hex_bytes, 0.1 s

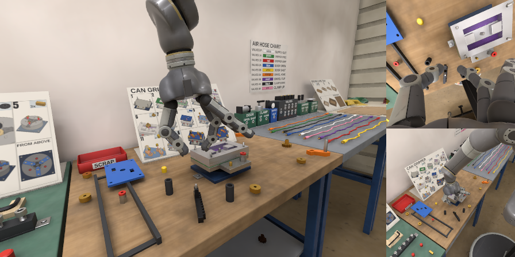R -5 128 399, 10 99 6, 98 -10 14, 30, tips 0 -28 176, 30 121 160, 0 26 178, -30 126 156. Base. Camera 241, -1 22 98, 100 6 0

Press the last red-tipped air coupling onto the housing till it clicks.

7A16B47F67E781C9B8CD7800800800800800800800800800800800800800800800
